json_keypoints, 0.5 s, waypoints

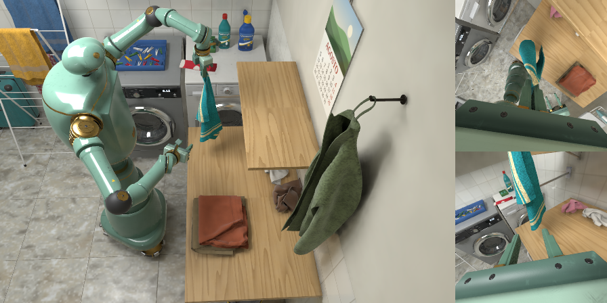R 403 -104 1155, 39 83 -41, 90 -43 0, 44. L 498 120 1398, 1 0 -100, 42 -91 1, 3. Base. Camera 500 -1130 2450, 6 60 -80, 100 -6 3
{"right": {"points": [356.6, -203.4, 1204.3, 374.2, -90.6, 1155.3, 432.1, -117.9, 1155.1]}, "left": {"points": [497.1, 120.6, 1517.5, 502.6, 109.9, 1397.6, 493.1, 130.5, 1397.5]}, "base": [0.0, 0.0, 0.000]}

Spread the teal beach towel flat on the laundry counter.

{"right": {"points": [356.5, -203.7, 1204.4, 374.0, -90.9, 1155.5, 431.9, -118.1, 1155.3]}, "left": {"points": [496.8, 119.9, 1517.8, 501.8, 110.7, 1397.9, 493.5, 128.8, 1397.8]}, "base": [0.0, 0.1, 0.000]}
